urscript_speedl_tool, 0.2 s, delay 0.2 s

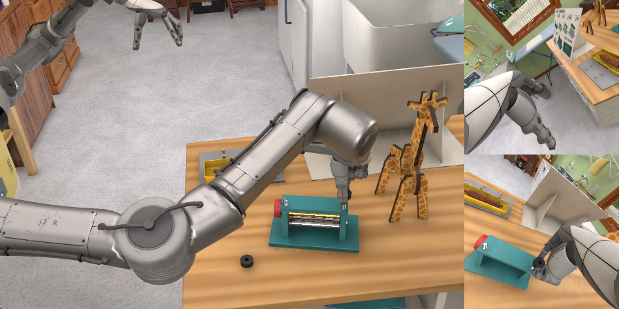R 174 622 778, 0 100 -1, 34 1 94, 12, tips 15 31 134, 17 69 135, 7 48 68, -11 46 60. L -256 492 1343, 0 100 0, -98 0 -17, 104, tips 9 10 133, 25 -112 135, 6 -113 135, -11 -113 131. Camera 758, -5 55 83, 100 8 0

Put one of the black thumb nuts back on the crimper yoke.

speedl(in_tool([0.002, -0.005, 0.018, 0.00, 0.00, 0.00]), a=5) # right
rq_move(255) # right
set_thumb([0.000, 0.000, 0.000]) # right
set_index([0.000, 0.000, 0.000]) # right
set_middle([0.000, 0.000, 0.000]) # right
set_ring([0.000, 0.000, 0.000]) # right
speedl(in_tool([0.000, 0.000, 0.000, 0.00, 0.00, 0.00]), a=5) # left
rq_move(0) # left
set_thumb([0.000, 0.000, 0.000]) # left
set_index([0.000, 0.000, 0.000]) # left
set_middle([0.000, 0.000, 0.000]) # left
set_ring([0.000, 0.000, 0.000]) # left
